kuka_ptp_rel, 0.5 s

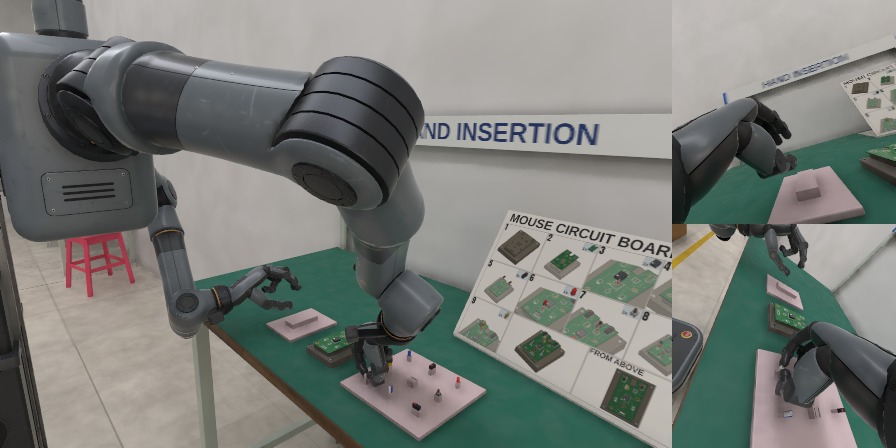R joints 43 80 -82 113 109 -22 -55, 428 -234 17, -1 5 -100, 33 94 5, 0, tips 17 37 107, 25 55 109, 6 44 74, -13 40 66. L joints 32 39 -106 94 -67 -95 148, 425 48 76, 84 -24 -49, -54 -21 -82, 26, tips 17 -26 124, 25 -68 125, 6 -68 124, -13 -41 66. Torso joints 736. Base. Camera -1 -754 460, 55 80 -24, 82 -57 0

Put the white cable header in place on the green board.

R: PTP_REL {A1 0.88, A2 1.86, A3 0.54, A4 2.04, A5 -0.25, A6 -0.82, A7 1.49}
R: SET_thumb({thumb_x -0.6, thumb_y 1.2, thumb_z 1.0})
R: SET_index({index_x 0.0, index_y -1.6, index_z -0.5})
R: SET_middle({middle_x 0.0, middle_y 0.1, middle_z -1.6})
R: SET_ring({ring_x 0.0, ring_y 0.0, ring_z -1.1})
L: GRIP(25.5)
